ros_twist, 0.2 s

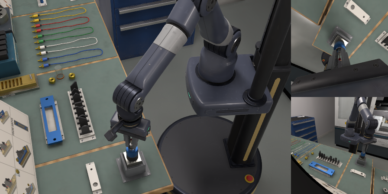R 417 377 147, 0 0 -100, 90 -43 0, 12. Base. Camera 413 985 1054, -4 -66 -75, -100 7 0

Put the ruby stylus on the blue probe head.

twist: {linear: {x: 0.002, y: 0.000, z: 0.000}, angular: {x: 0.00, y: 0.00, z: -0.25}}
gripper: {position: 0.000}
cmd_vel: {linear: {x: 0.000, y: 0.000}, angular: {z: 0.00}}
